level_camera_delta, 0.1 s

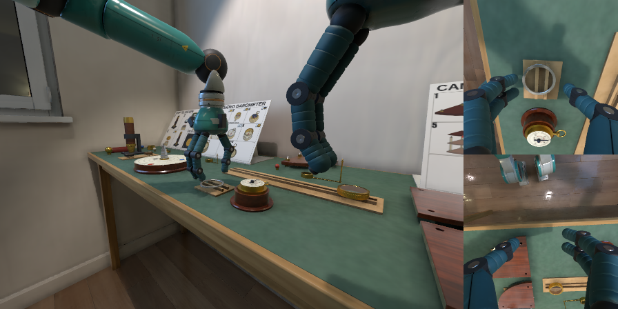R 104 21 111, 0 100 0, -74 0 67, 63, tips 0 -41 145, 12 39 146, -12 39 147. L -47 107 409, -1 100 0, 68 0 74, 66, tips 0 42 145, 12 -41 147, -12 -40 147. Base. Camera 154, 0 17 99, 100 0 0

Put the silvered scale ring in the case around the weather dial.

R500500500500500500501t500499500i500501500m500500500 L500516498500501500501t500501500i500499500m500500500
